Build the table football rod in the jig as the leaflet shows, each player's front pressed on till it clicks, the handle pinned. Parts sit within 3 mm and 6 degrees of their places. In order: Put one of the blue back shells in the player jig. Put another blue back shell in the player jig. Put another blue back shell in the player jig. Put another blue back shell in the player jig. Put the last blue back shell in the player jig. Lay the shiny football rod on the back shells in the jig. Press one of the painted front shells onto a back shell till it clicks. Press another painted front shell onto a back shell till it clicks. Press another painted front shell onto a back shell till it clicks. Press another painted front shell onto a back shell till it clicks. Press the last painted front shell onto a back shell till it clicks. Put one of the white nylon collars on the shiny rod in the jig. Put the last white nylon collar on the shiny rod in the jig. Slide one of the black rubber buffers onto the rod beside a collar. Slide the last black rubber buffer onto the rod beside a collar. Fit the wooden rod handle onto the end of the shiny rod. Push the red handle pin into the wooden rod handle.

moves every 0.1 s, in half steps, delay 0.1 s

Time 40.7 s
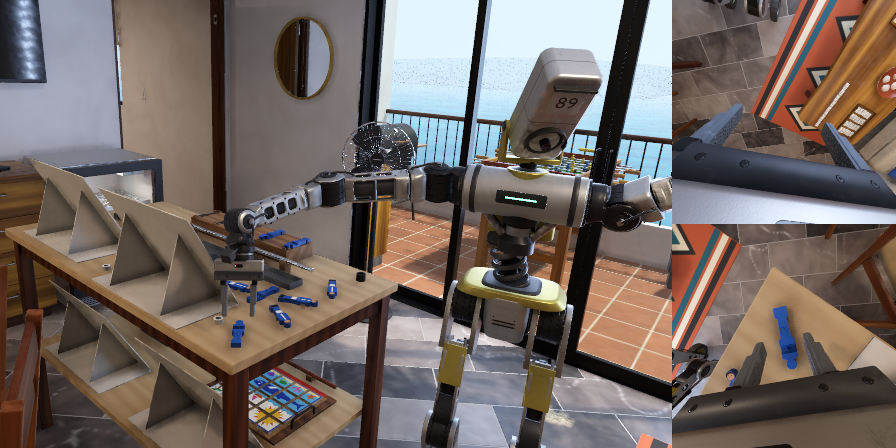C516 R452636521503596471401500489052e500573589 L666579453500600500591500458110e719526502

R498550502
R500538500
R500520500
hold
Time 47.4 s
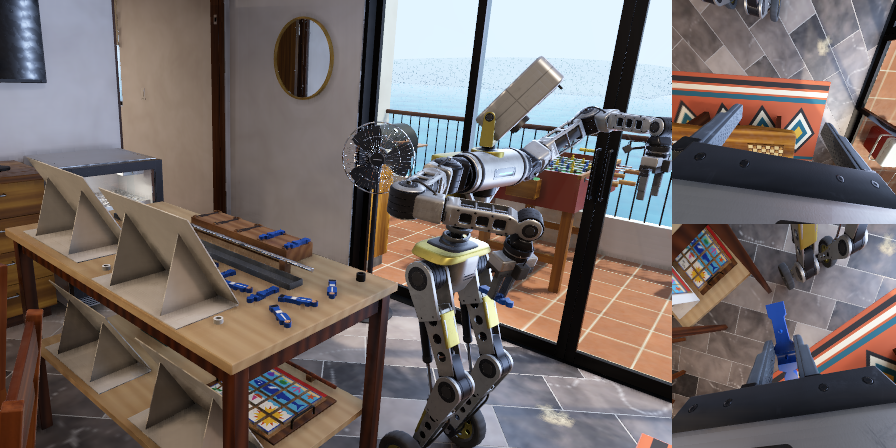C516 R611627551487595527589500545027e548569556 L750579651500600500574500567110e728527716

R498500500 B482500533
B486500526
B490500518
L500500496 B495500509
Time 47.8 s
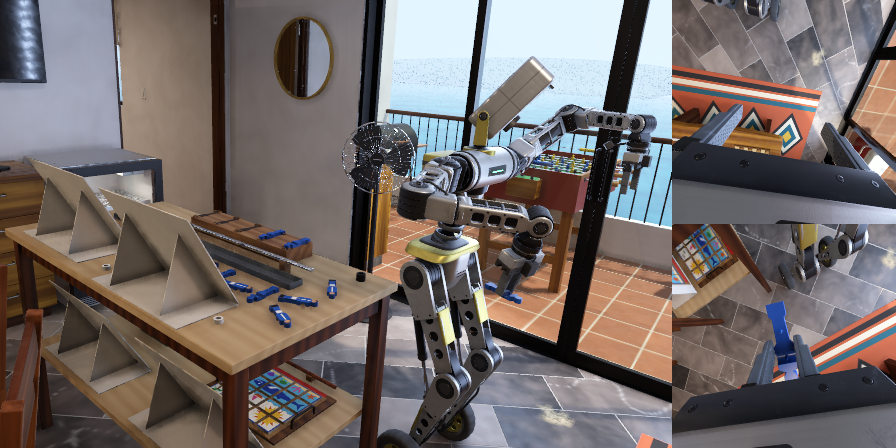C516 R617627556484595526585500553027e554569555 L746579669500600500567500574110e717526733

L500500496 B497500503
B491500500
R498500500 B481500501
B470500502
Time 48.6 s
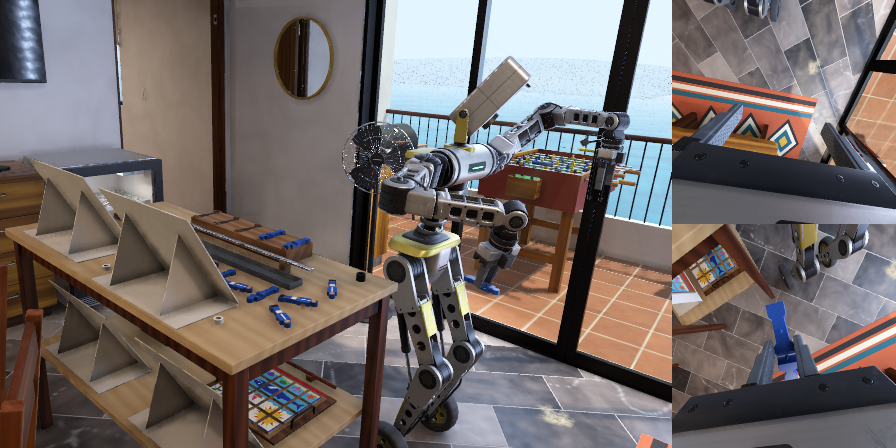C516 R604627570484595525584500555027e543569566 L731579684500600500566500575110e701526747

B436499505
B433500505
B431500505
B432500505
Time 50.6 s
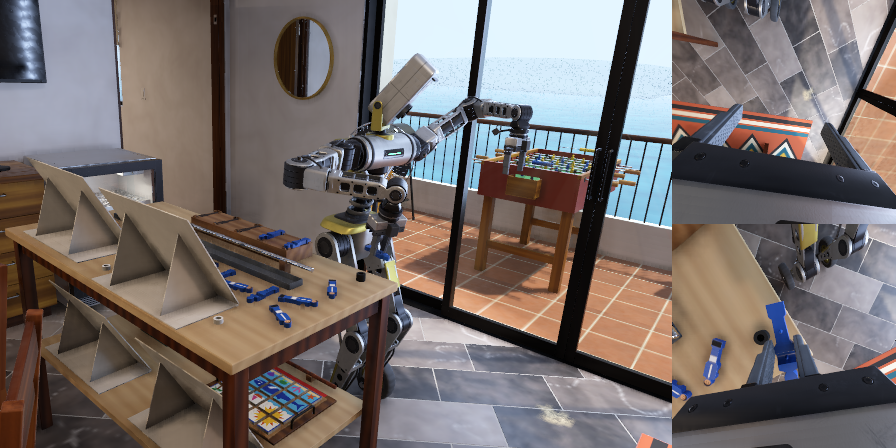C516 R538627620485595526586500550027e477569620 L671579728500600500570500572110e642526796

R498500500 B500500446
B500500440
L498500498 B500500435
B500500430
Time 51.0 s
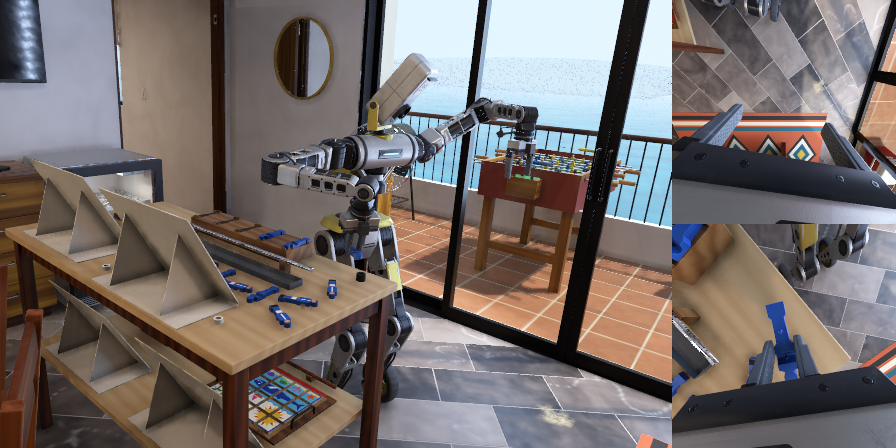C516 R518627622490595528594500535027e459569631 L668579705500600500581500559110e650526778

B500500426
R498500500 B500500422
B500500420
B500500418
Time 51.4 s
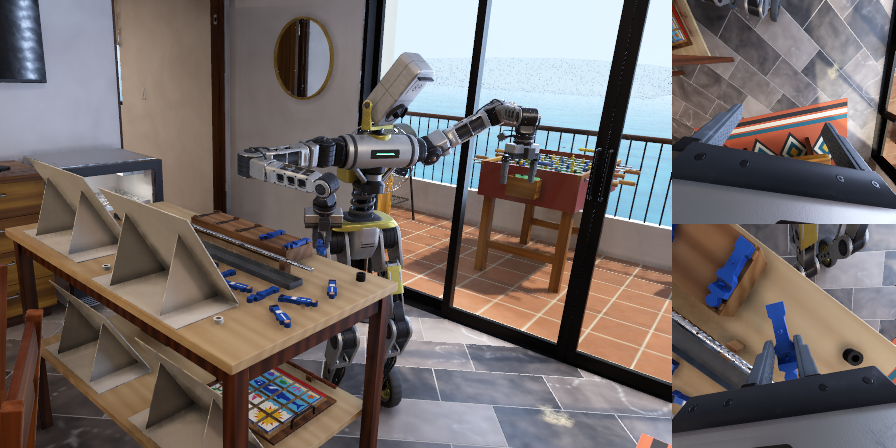C516 R492627629496595530599500513027e438569651 L657579676500600500592500539110e656526752

B500499416
B500499415
B500500416
B500501417
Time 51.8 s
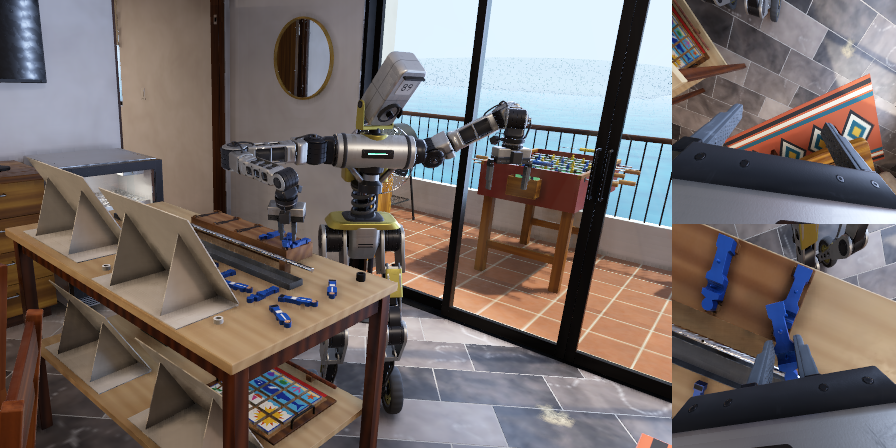C516 R466627643504595530599499488027e419569678 L638579648500600500599500515110e656526722

L502500500 B500500419
B500500422
B500500425
B500500428
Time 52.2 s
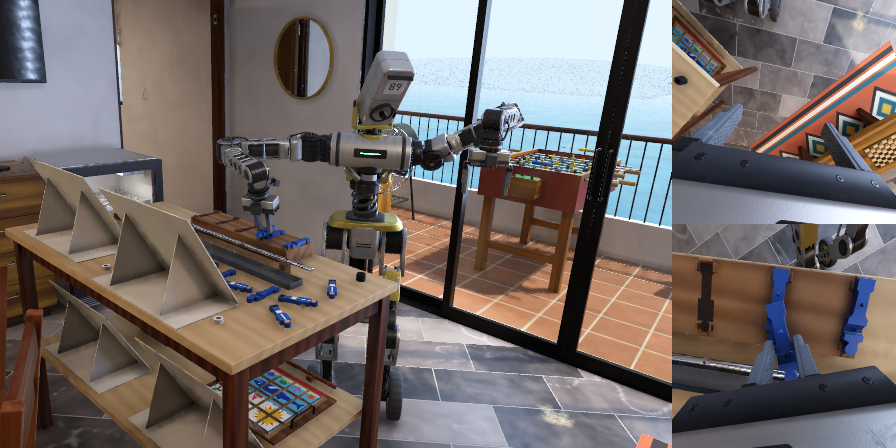C516 R446627663511595528594499465027e409569708 L614579627500600500600500491110e648526694

B500500433
B500500438
B500500444
B500500450
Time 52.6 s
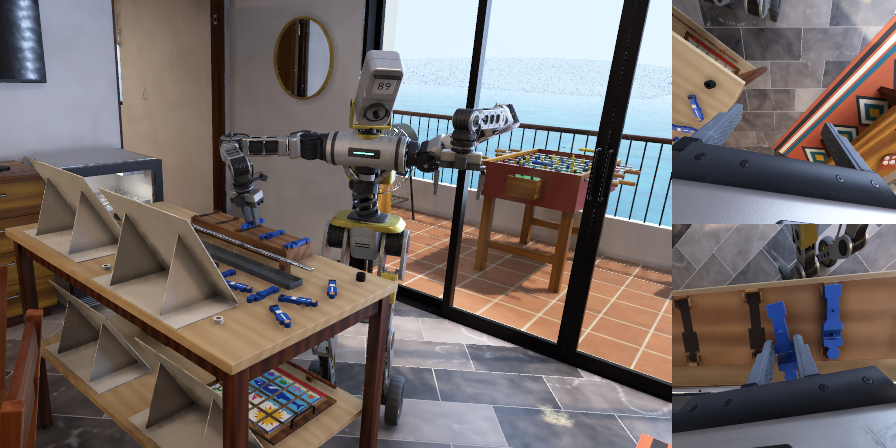C516 R433627682516595525585499447027e406569735 L590579614500600500596500472110e637526672

L502500500 B500500457
R502500498 B500500464
B500500472
L502500500 B500500479
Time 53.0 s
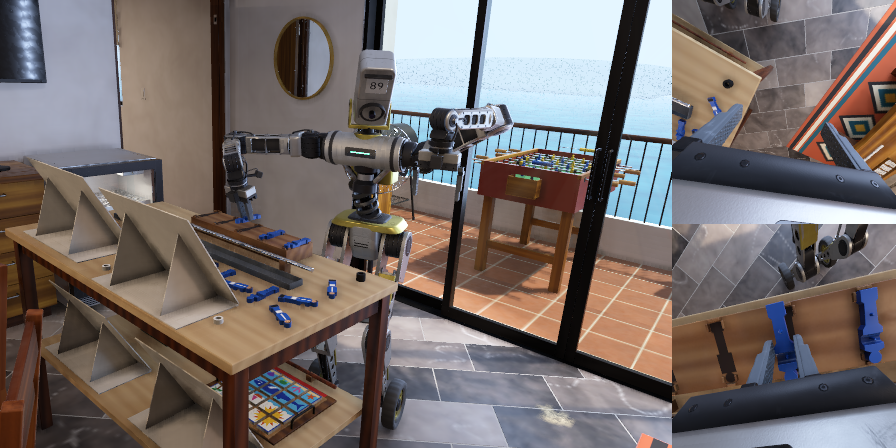C516 R428627695519595523578500437027e406569752 L575579608500600500592500460110e628526659

B500500487
R500500498 L502500502
hold
hold
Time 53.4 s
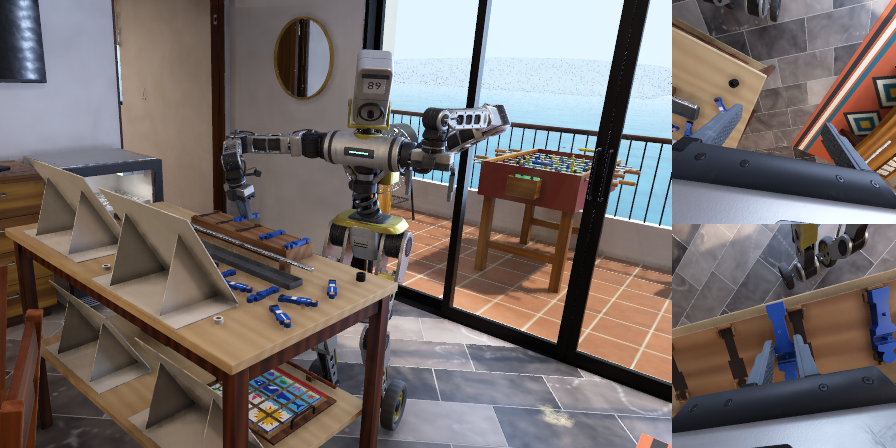C516 R426627698520595522576500435027e407569757 L571579607500600500590500457110e625526655

hold
hold
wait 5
R507510484
R514520471500498500500
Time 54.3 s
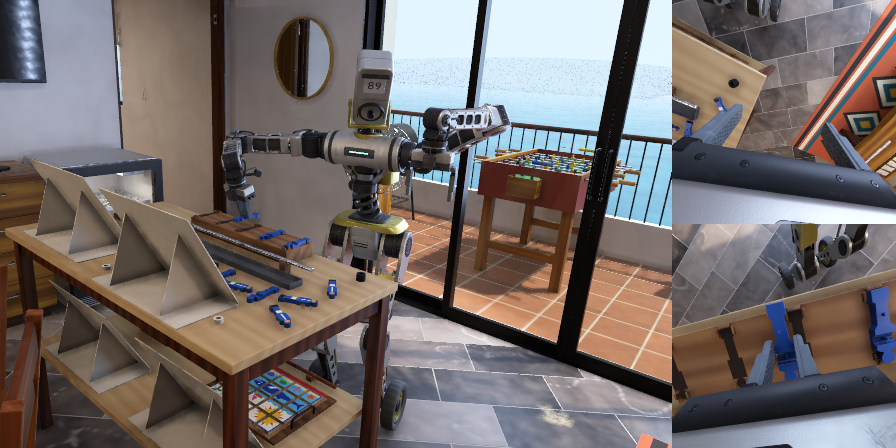C516 R427627698520595522576500435027e407569757 L571579607500600500590500457110e625526655

R514526471500496502500
R511526477
R507522488
R502516496
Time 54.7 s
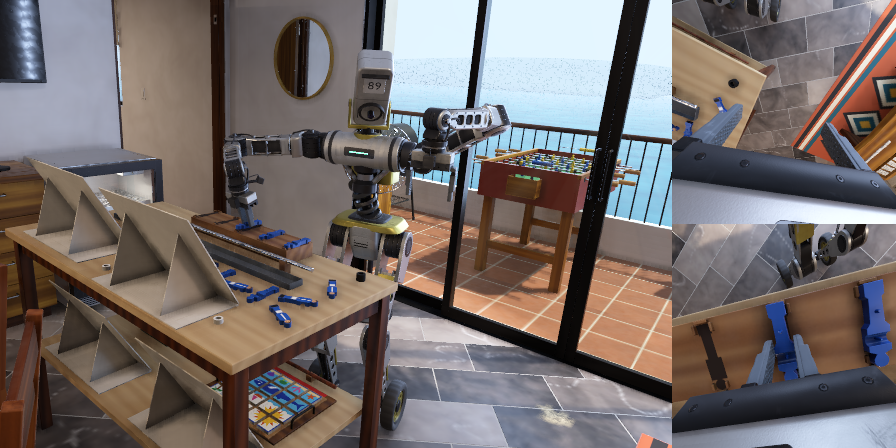C516 R429632692519596523577500436027e407571751 L571579607500600500590500457110e625526655

R500510500
R500504500
hold
hold
R498502500500500500519
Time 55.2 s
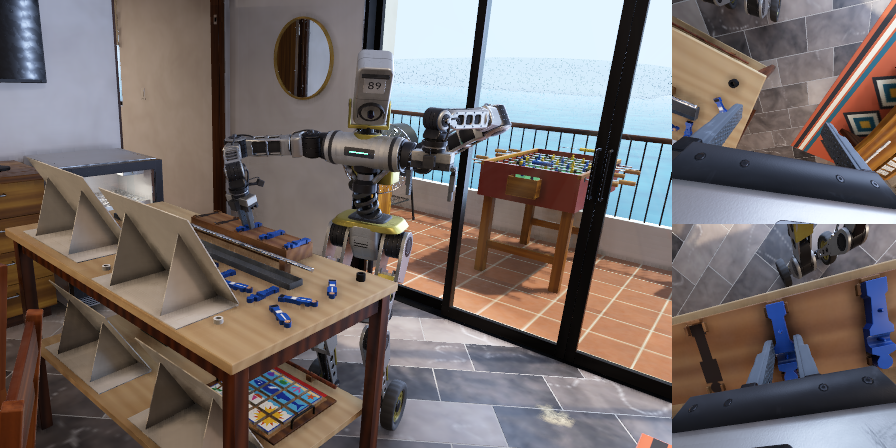C516 R429634692519596523577500436027e407572750 L571579607500600500590500457110e625526655

hold
hold
hold
R502488500
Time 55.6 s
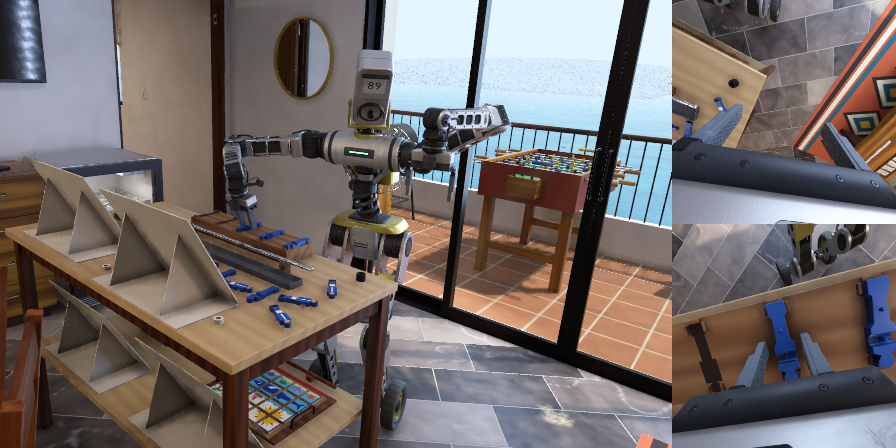C516 R429634692519596523577500436046e407572750 L571579607500600500590500457110e625526655

R500470500
R500460500
R500462500
R500474500
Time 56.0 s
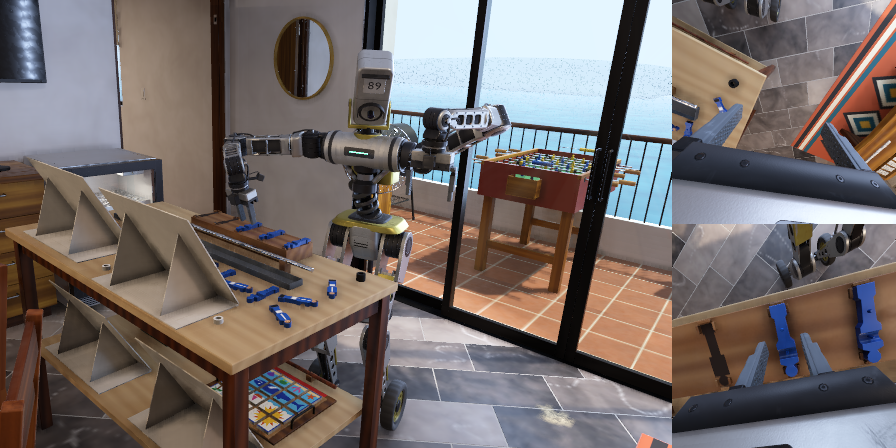C516 R429628692519596522577500436046e407571751 L571579607500600500590500457110e625526655

R500488500
hold
hold
hold
R499502480500518506489
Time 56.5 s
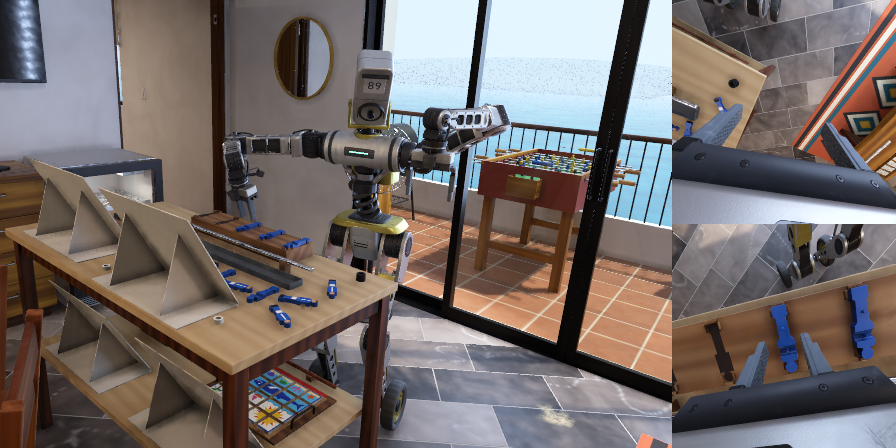C516 R429626692519596523577500436046e407570751 L571579607500600500590500457110e625526655

R496504460497538514500
R493504444497554520500
R492504435495562524500
R494506432493566524500
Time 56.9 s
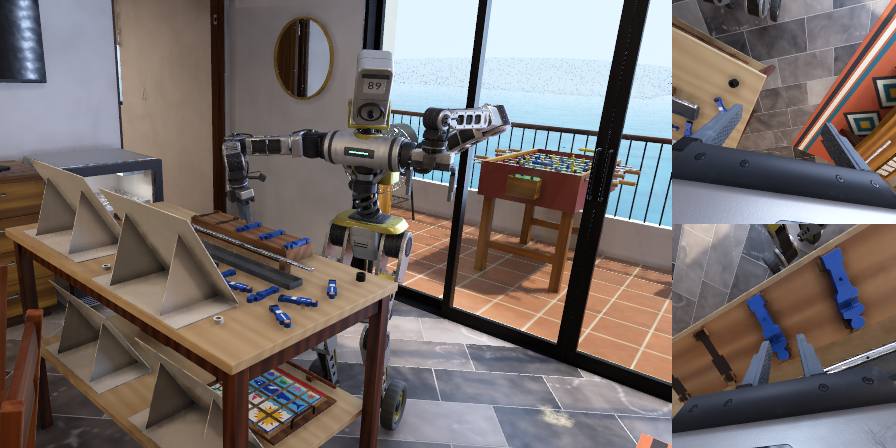C516 R428626683514598516554506416035e407571746 L571579607500600500590500457110e625526655

R494506432491568522500e504496460
R492504431489570517500
R492504431487570515500
R492506433485568515500
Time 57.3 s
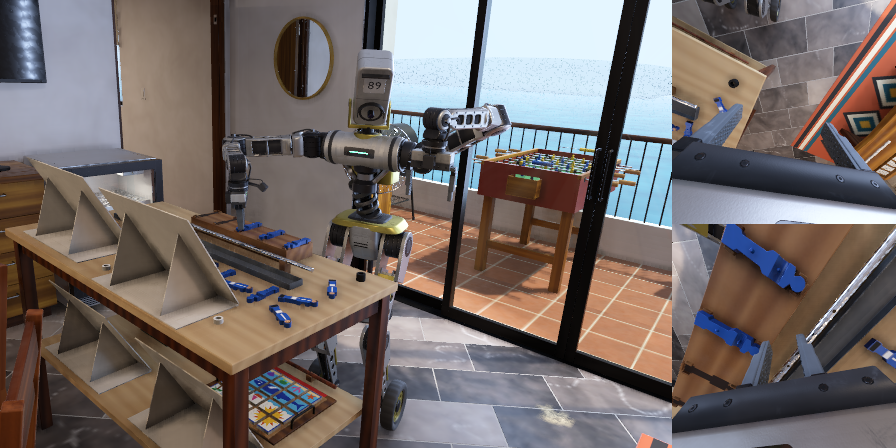C516 R427627668505600505505505400035e408570737 L571579607500600500590500457110e625526655

R494504434483568513500
R494504432483568511500
R492504431481568509500
R492504431480568507500
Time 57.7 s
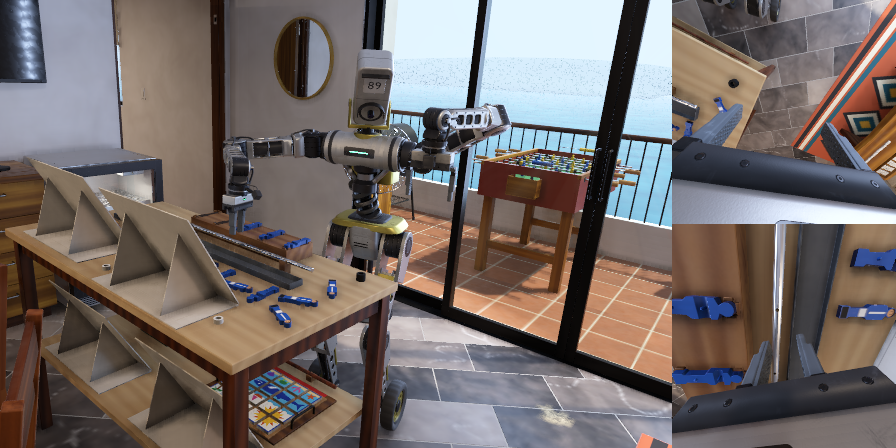C516 R425628653495600493456492411035e410572728 L571579607500600500590500457110e625526655

R494504434478568505500
R494504432476568503500
R494504432474568501500
R492502431472566498500
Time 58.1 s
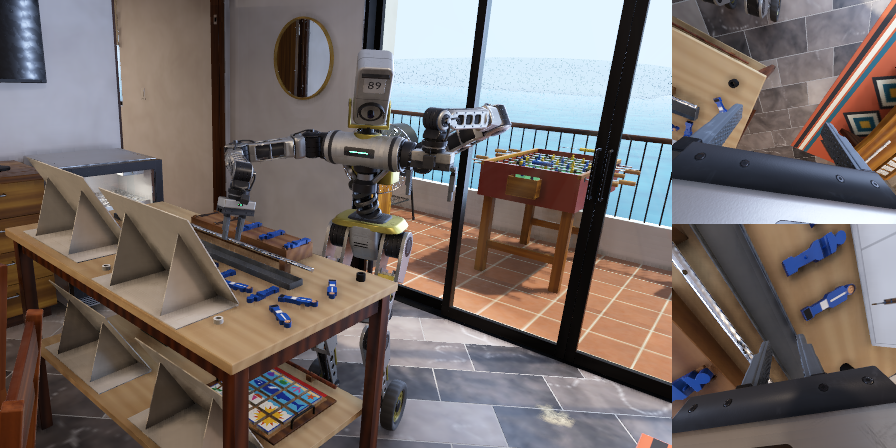C516 R423629637485597481415477452035e415575718 L571579607500600500590500457110e625526655

R492502431470566496500
R494502432470566494500
R494502432468564494500e524508463
R494502432466562492500
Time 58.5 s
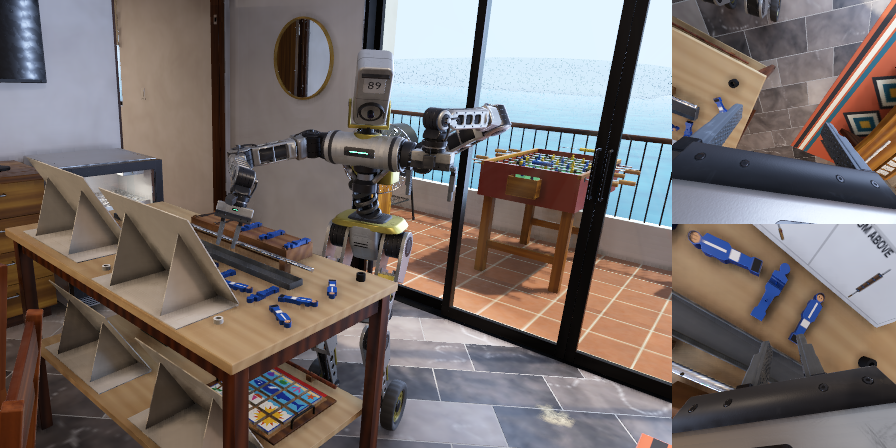C516 R422630624477593471403475496035e418577712 L571579607500600500590500457110e625526655

R492500433467562490500
R494502434465560488500
R494502436465558486500
R495502448471546488500
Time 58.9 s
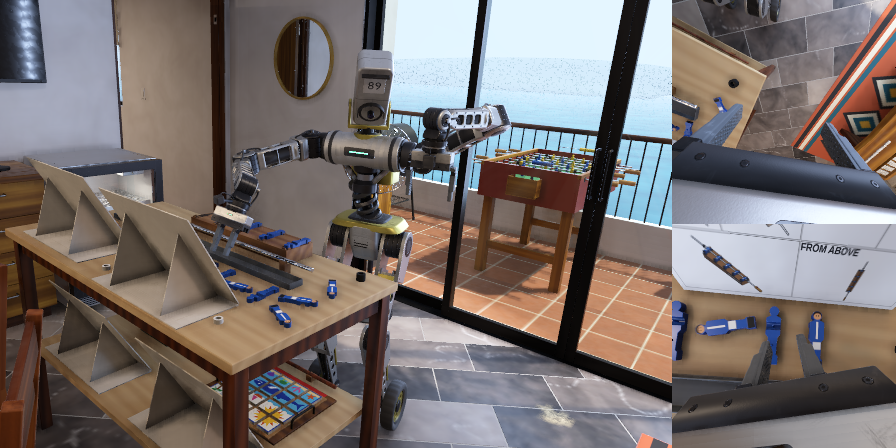C516 R420631608468586460413491549035e427580701 L571579607500600500590500457110e625526656

R496500462476532491500
R499500482486516495500
hold
hold
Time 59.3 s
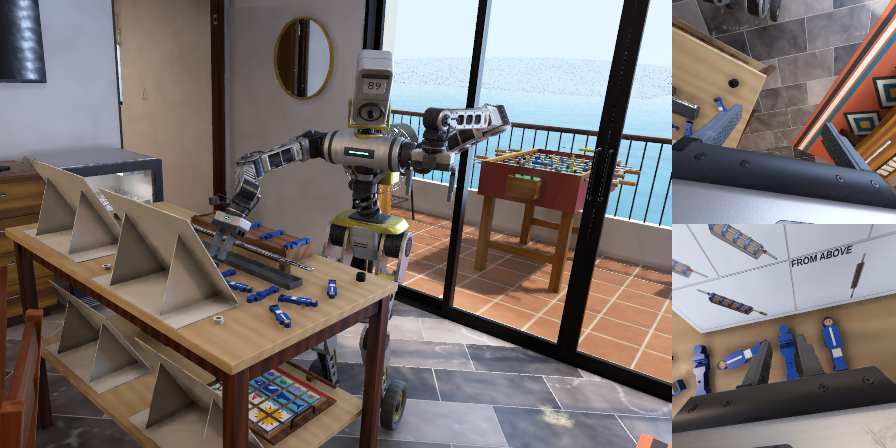C516 R420630603465583456422500562035e429582699 L571579607500600500590500457110e625526655

R500500500
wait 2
R502518500
R502538498
R502556498
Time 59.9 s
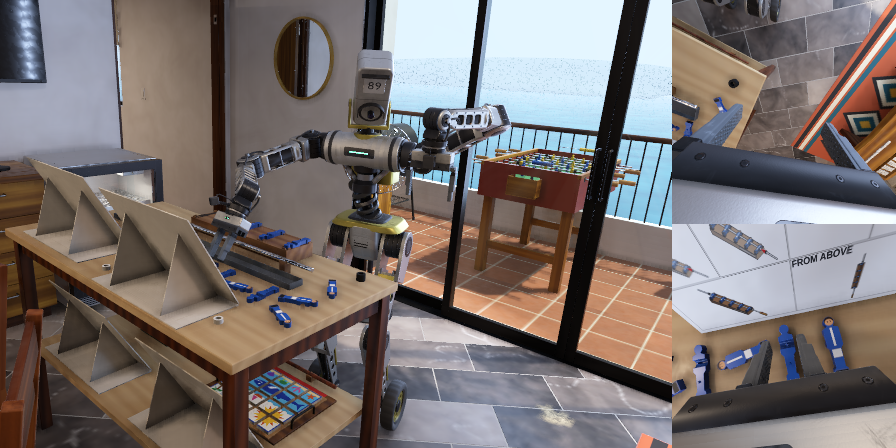C516 R420632603465583455421500562035e430582699 L571579607500600500590500457110e625526655

R502558500
R504552502
R502538500
R500520500
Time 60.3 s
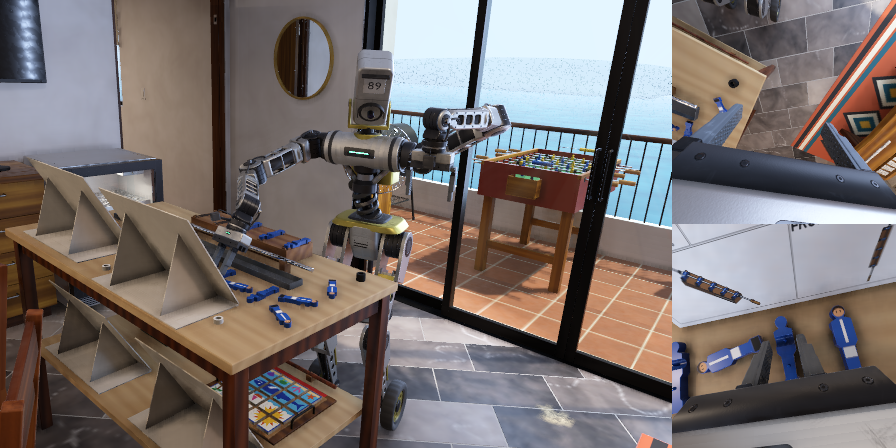C516 R421643603465583456421500562035e432587698 L571579607500600500590500457110e625526655

R500506500
hold
R500500500500500502465
hold
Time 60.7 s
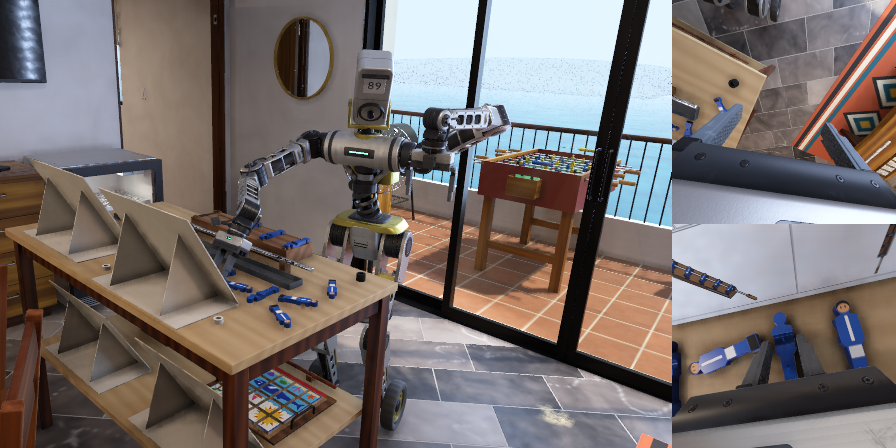C516 R421646603465583456421500562033e433588698 L571579607500600500590500457110e625526655

hold
hold
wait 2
R500478504502496498500
R499456510502490498500
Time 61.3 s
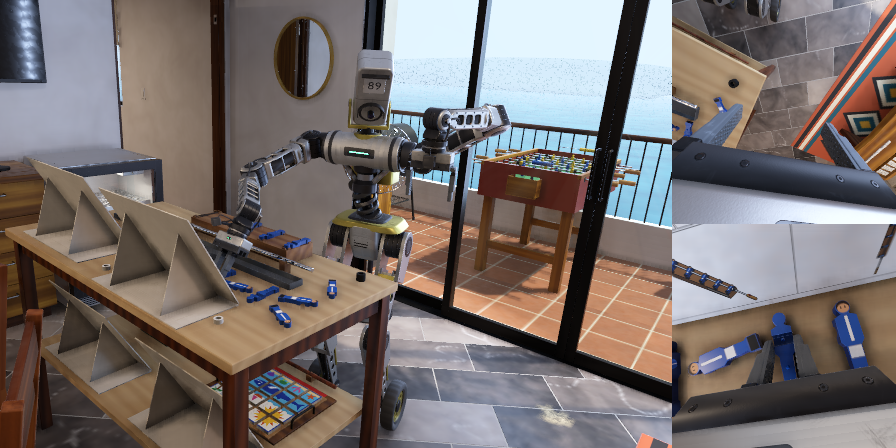C516 R421646603464582456421500562027e433588698 L571579607500600500590500457110e625526655

R499450526504474498500
R500456542506456496500
R497462552504446496500
R499464554502442498500
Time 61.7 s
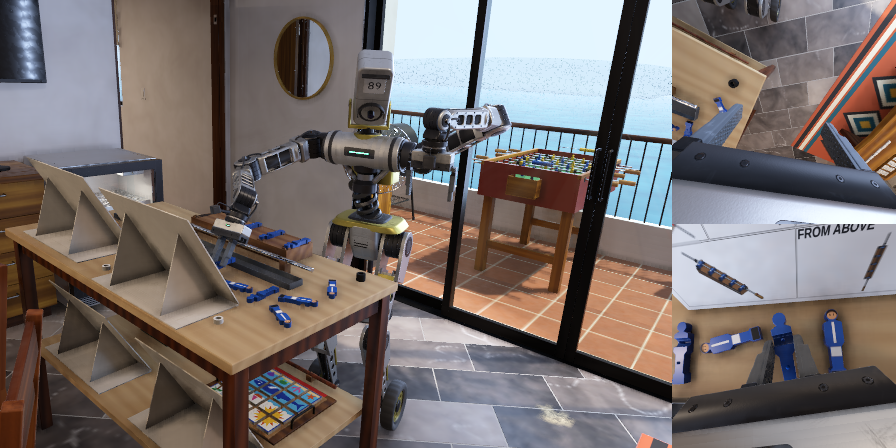C516 R421637608474584452411499546027e425584705 L571579607500600500590500457110e625526655

R499464554498444500500
R499466552496446500500
R500474542496456500500
R500482528496470500500
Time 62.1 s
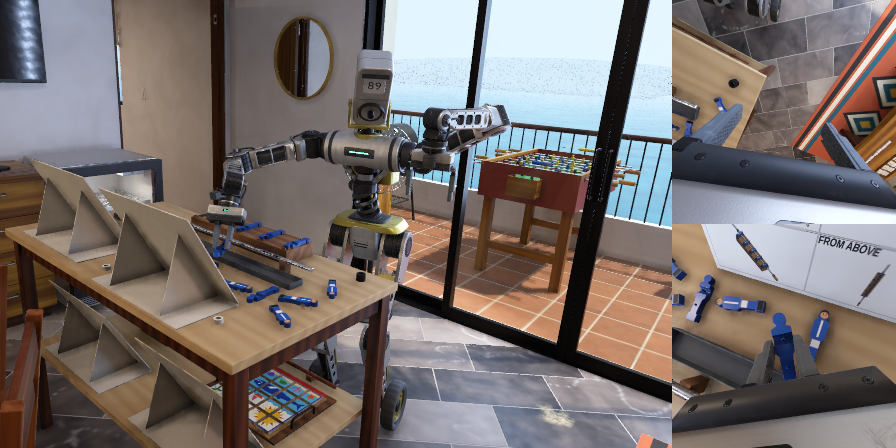C516 R420629619495584445400499507027e414581721 L571579607500600500590500457110e625526655

R501492514498484498500
hold
R498500500500500500500
hold
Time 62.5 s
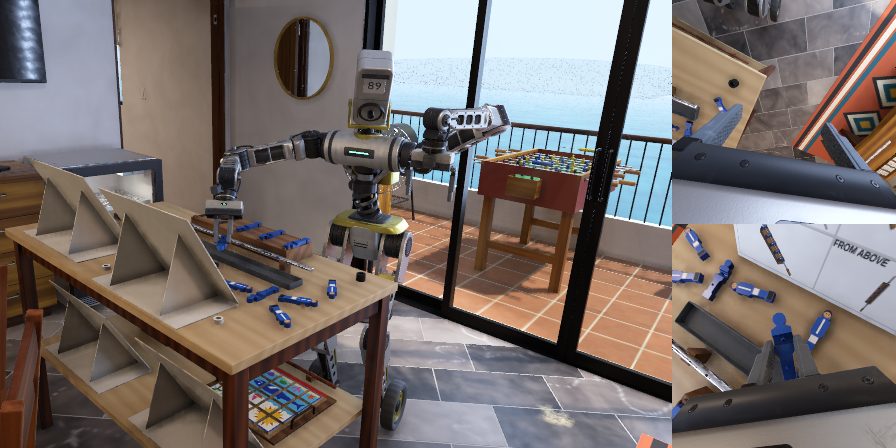C516 R420626623504583444400500492027e412581726 L571579607500600500590500457110e625526655

hold
hold
B500500494
B500500484
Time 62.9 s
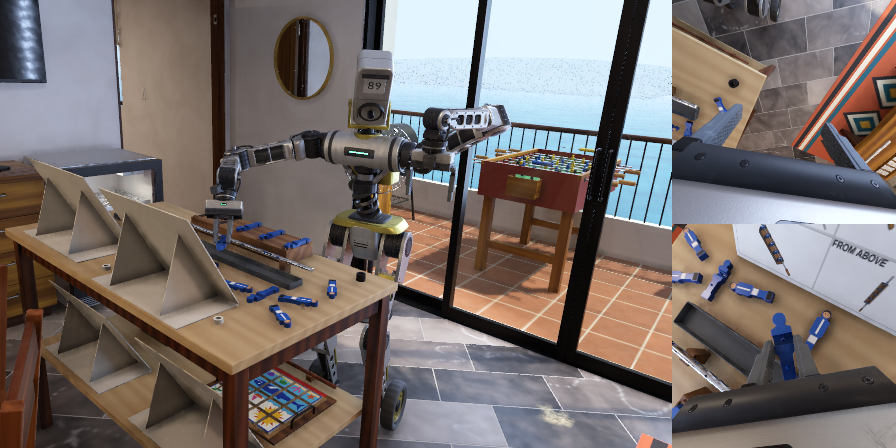C516 R420626623504583444400500493027e412581726 L571579607500600500590500457110e625526655

B501500472
R498500502 L498500500 B501500461
R498500502 B501500450
L498500500 B501500441
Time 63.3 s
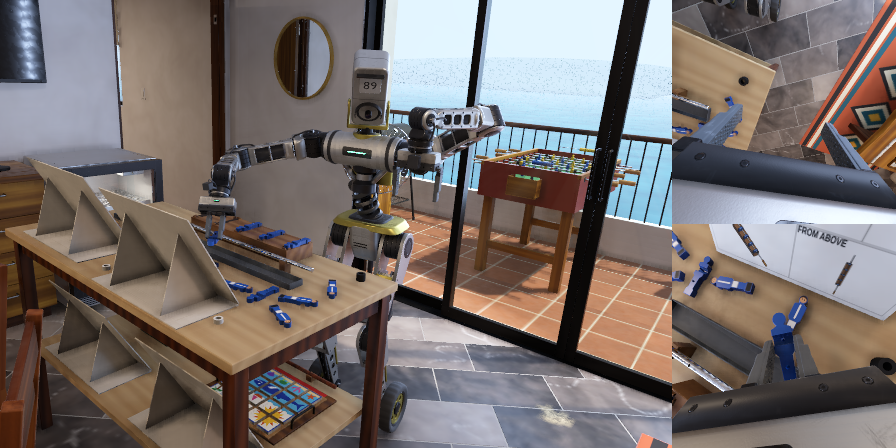C516 R410626635498583444400499502027e412581735 L559579604500600500586500449110e618526649

R500500502 B502500434
L498500500 B502500428
L498500500 B502500424
R498500502 B501500422
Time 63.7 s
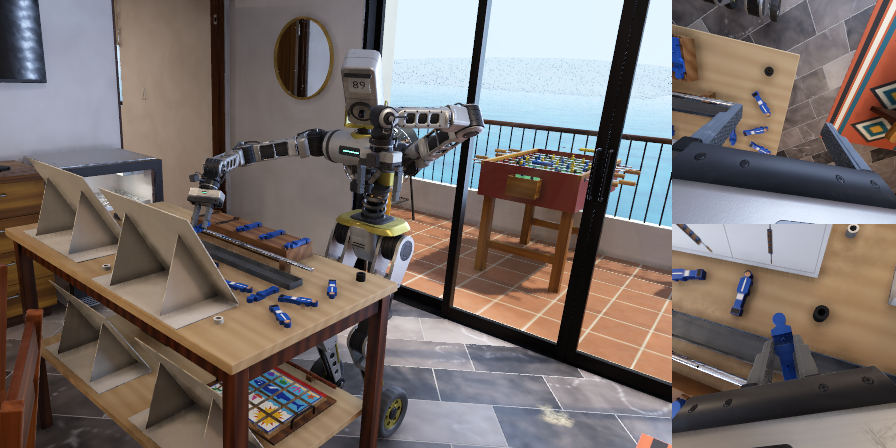C516 R391626662487583445403499523027e413581759 L531579602500600500574500432110e599526634

B501500421
B502500422
B502500425
B502500430
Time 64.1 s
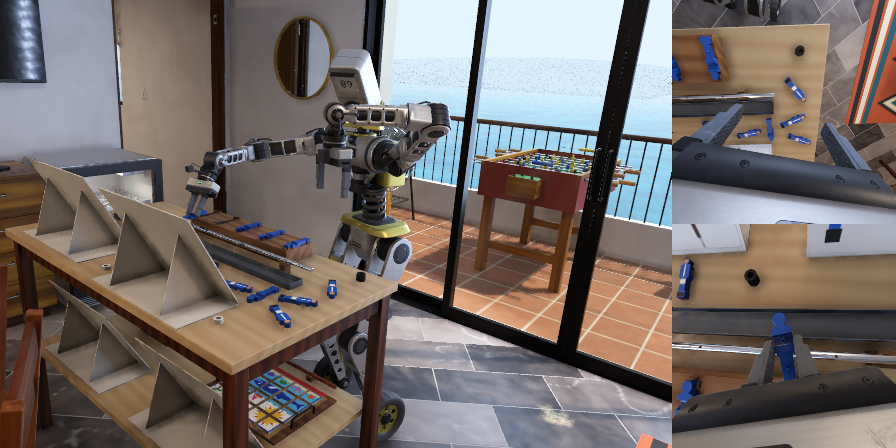C516 R377626698474583450411500545027e422581787 L499579606500600500556500417110e573526622

R502500498 B501499437
B501500445
B501500455
R500500498 L502500498 B501500465
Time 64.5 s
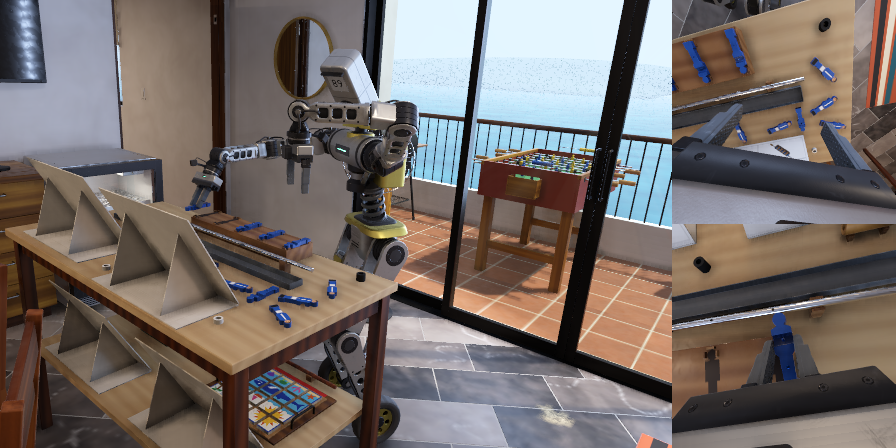C516 R372626729465583456421500561027e435581811 L473579616500600500539500408110e546526616

B501500476
R500500498 L502500500 B500500487
R500498496 L502500498
hold
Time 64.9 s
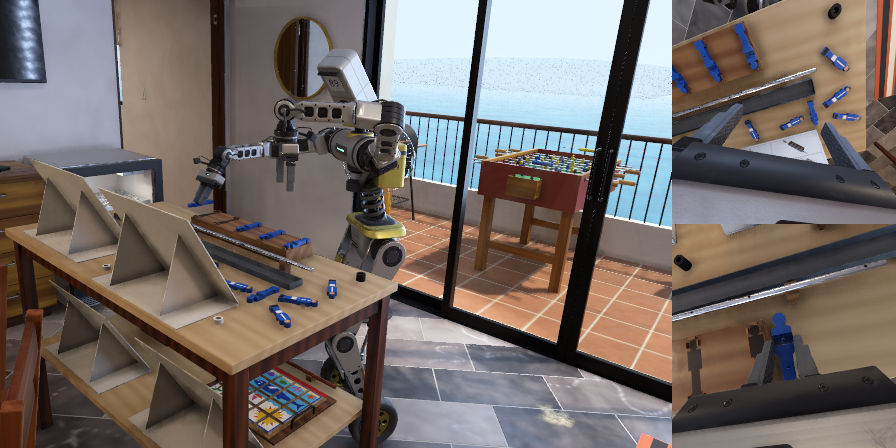C516 R372627736463583457424500565027e439581815 L468579619500600500534500406110e540526616

hold
L500500500
hold
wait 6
R513506489
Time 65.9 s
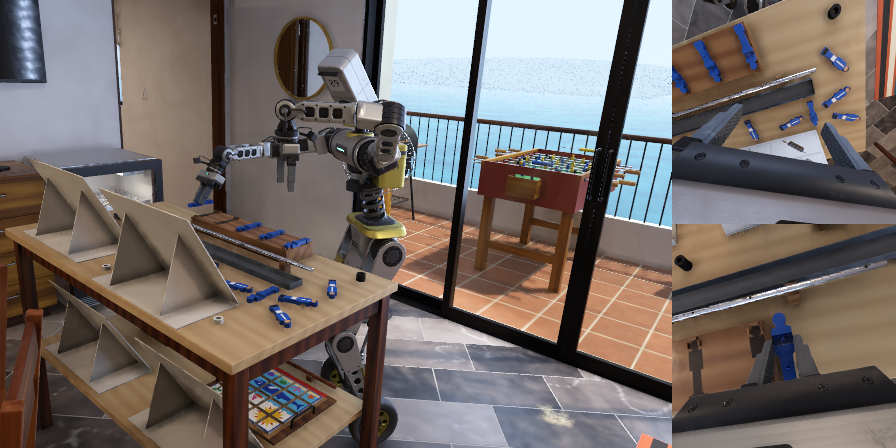C516 R372626736463583457424500565027e439581815 L468579619500600500534500406110e540526616

R525512475500498500500
R534516468
R534516470500498500500
R527518476
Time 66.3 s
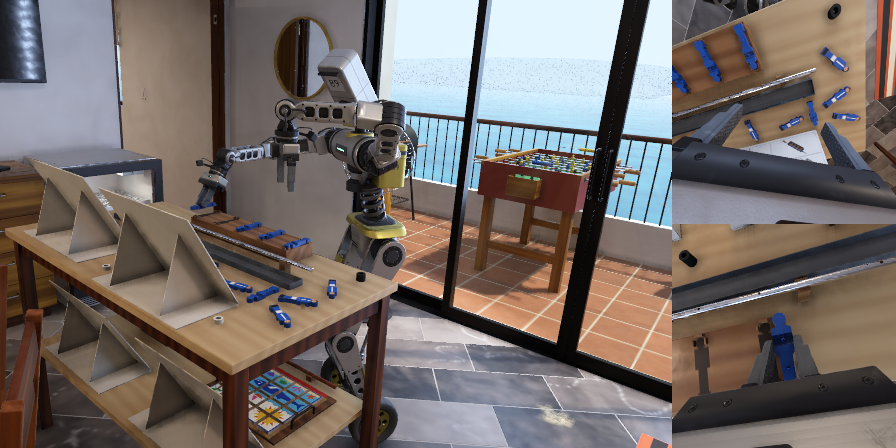C516 R376628732463583457423499564027e438582814 L468579619500600500534500406110e540526616

R521520481
R511520491
R504516496
R500510500
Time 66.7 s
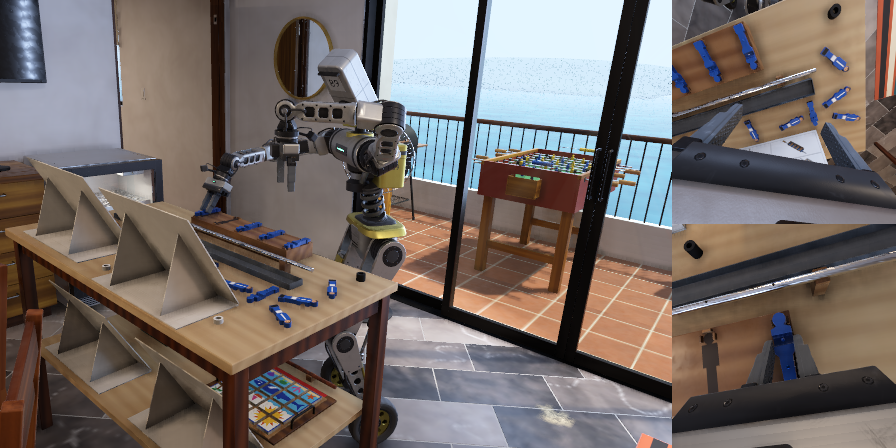C516 R381632728464583457423499564027e438584813 L468579619500600500534500406110e540526616

hold
hold
R500502502500500500519
hold
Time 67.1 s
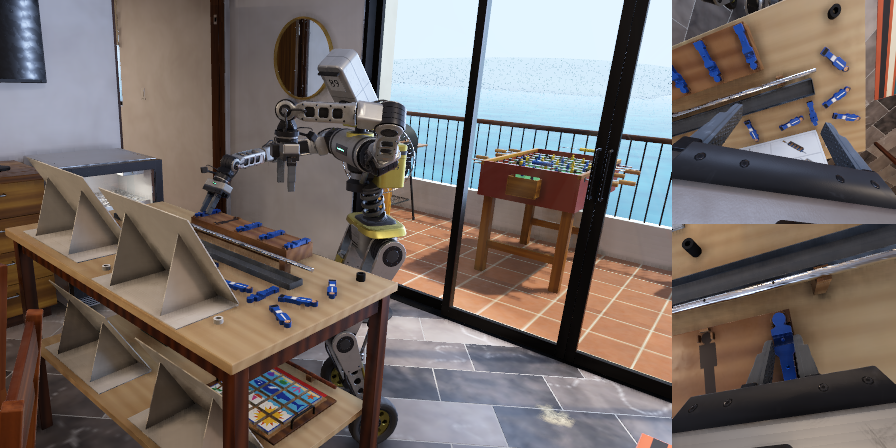C516 R381633728464582457423500564027e439584813 L468579619500600500534500406110e540526616

hold
hold
R500484500
R500460500
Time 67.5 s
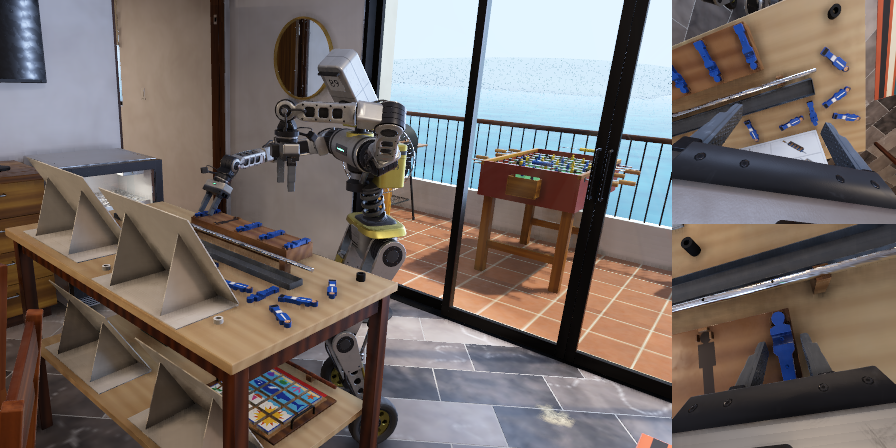C516 R381634728464583457423500564046e439584813 L468579619500600500534500406110e540526616

R517446517504500496500
R545450549511500491500
R568458574517500485500
R577464587519500483500
